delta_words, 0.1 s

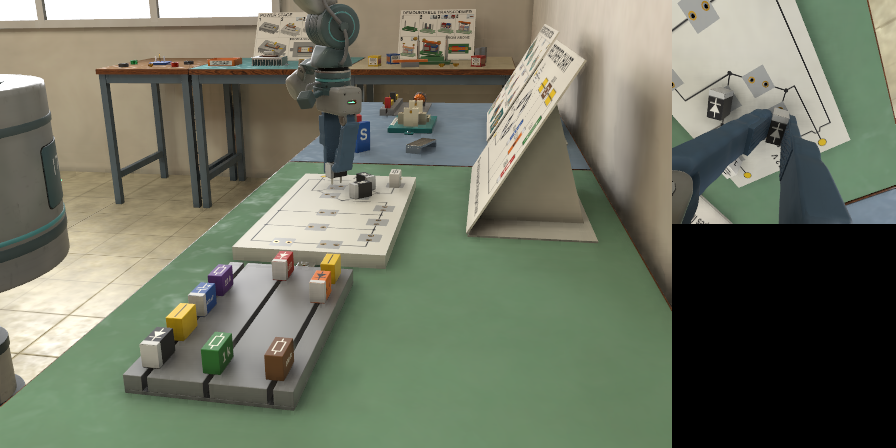R -10 298 1214, -1 100 0, -55 -1 84, 17. Base. Camera 356, -1 32 95, 100 2 0

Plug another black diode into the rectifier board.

R down 8 near 1 tipaway 0 close 17
